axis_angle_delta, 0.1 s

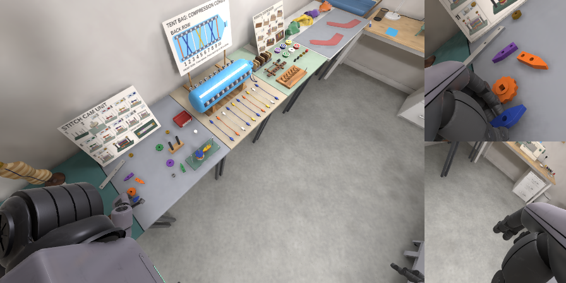R 455 -425 329, 0 0 -100, 100 0 0, 96, tips 15 -12 123, 26 105 124, 5 106 125, -16 106 122, -40 102 103. L -15 424 26, 1 0 -100, 5 -100 0, 14, tips 15 -32 124, 22 -61 125, 5 -61 125, -12 -43 55, -28 -40 51. Base. Head 45 62. Camera 205 46 916, 33 33 -88, 71 -71 0

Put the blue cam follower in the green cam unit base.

right position: 0.0 0.0 0.0
left position: 0.1 -0.1 1.0; rotation: -0.29 -0.93 -0.22 0.1; gripper: 0.0; thumb: 0.1 -1.2 -0.4; index: 0.0 0.6 -0.2; middle: 0.0 0.6 -0.2; ring: 0.0 0.1 0.0; little: 0.0 0.0 0.0
base: 0.0 0.0 0.0
head: 0.1 -0.2
